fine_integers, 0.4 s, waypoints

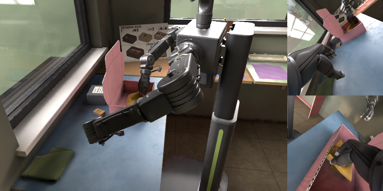R 342 -49 54, 0 0 -100, -20 98 0, 1, tips 11 30 106, 14 44 106, 3 44 106, -11 39 103, -23 40 92. L 313 455 154, 16 -20 -97, -58 77 -26, 56, tips 13 -5 105, 18 -74 106, 4 -74 105, -11 -74 102, -23 -76 91. Base. Camera -118 1001 753, 35 -78 -52, -91 -41 -1
34243,-4892,5363,-3220,31249,-22,143,1128,3006,10593,1400,4413,10580,269,4404,10606,-1078,3898,10283,-2346,4017,9200,31315,45474,15351,-9585,28770,-3724,5632,1267,-477,10454,1793,-7386,10563,356,-7352,10505,-1059,-7407,10205,-2279,-7556,9105,0,0,0

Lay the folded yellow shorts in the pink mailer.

34547,-6137,4777,-4608,31084,-30,0,1512,5529,9632,1618,3004,10080,358,3739,10289,-1009,3859,10170,-2346,4089,9195,31314,45494,15338,-9585,28769,-3722,5590,1279,-537,10443,1790,-7404,10562,360,-7357,10501,-1055,-7384,10202,-2282,-7571,9101,10,-14,-1
